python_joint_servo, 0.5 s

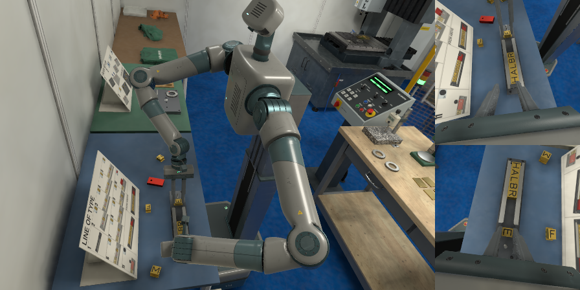R joints 76 -1 -127 110 -136 46 47, 353 154 887, 1 37 -93, 100 -5 -1, 29. L joints 2 75 -30 108 -83 61 -80, 393 410 940, -3 -50 -87, -100 5 0, 46. Torso joints 903. Camera 512 930 1910, -27 -72 -64, -96 24 14
right.servo_j([1.334, -0.023, -2.215, 1.923, -2.372, 0.798, 0.817])
right.gripper.move(0.029)
left.servo_j([0.042, 1.309, -0.515, 1.885, -1.441, 1.070, -1.389])
left.gripper.move(0.046)
torso.move(0.903)

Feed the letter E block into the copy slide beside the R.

right.servo_j([1.311, -0.052, -2.198, 1.874, -2.349, 0.802, 0.792])
right.gripper.move(0.018)
left.servo_j([0.043, 1.306, -0.516, 1.880, -1.441, 1.071, -1.393])
torso.move(0.904)
